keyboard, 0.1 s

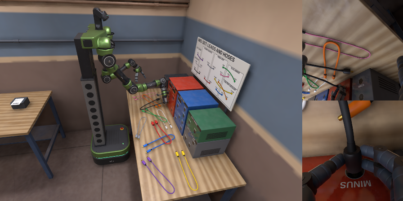R 201 1004 1450, 18 98 3, -20 0 98, 19, tips 0 -18 145, 12 18 146, -12 18 146. L -88 898 1784, 27 93 -26, 69 0 73, 126, tips 0 75 146, 12 -74 147, -12 -74 147. Base. Camera 1061, 2 56 83, 100 -4 0

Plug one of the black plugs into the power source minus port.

R> d1 x15
